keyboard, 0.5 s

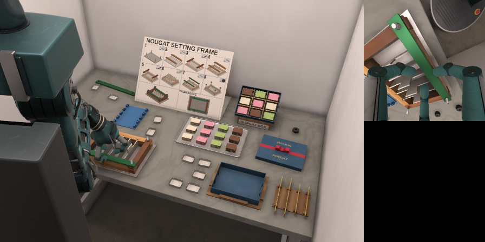R -277 955 980, 0 100 8, -99 1 -16, 40, tips 0 -28 137, 25 14 137, -25 14 137. Base. Camera 1012, 0 63 78, 100 0 0

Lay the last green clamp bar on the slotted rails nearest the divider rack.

> a11 r30 w52 k1 q16 l1
